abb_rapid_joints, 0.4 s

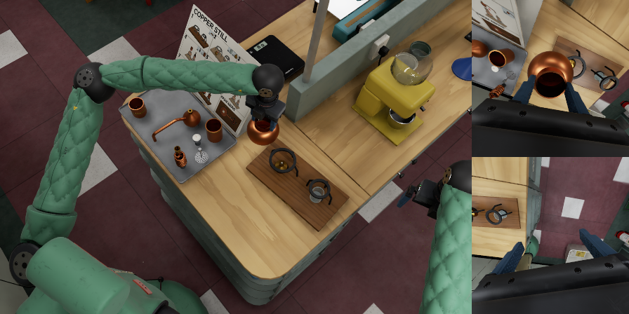R joints -10 119 26 88 119 -104 11, 639 -651 341, 0 0 -100, 0 -100 0, 110. L joints 117 12 -92 82 -65 97 -115, 747 -150 249, 0 0 -100, -12 -99 0, 57. Torso joints 480. Camera 148 -387 1291, 39 22 -90, 47 -88 -1
T_ROB_R: MoveAbsJ [-9.8,119.3,26.2,88.1,119.0,-103.7,11.0], vmax, fine, tool0;
T_ROB_R: g_MoveTo 110.0;
T_ROB_L: MoveAbsJ [116.6,11.5,-91.8,82.4,-65.0,96.6,-115.2], vmax, fine, tool0;
T_ROB_L: g_MoveTo 56.7;
Set_torso [479.9];

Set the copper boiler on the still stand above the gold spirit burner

T_ROB_R: MoveAbsJ [-9.8,119.3,26.2,88.3,119.0,-103.6,11.2], vmax, fine, tool0;
T_ROB_L: MoveAbsJ [116.0,3.7,-91.1,76.8,-65.2,96.0,-117.1], vmax, fine, tool0;
T_ROB_L: g_MoveTo 46.0;
Set_torso [481.1];
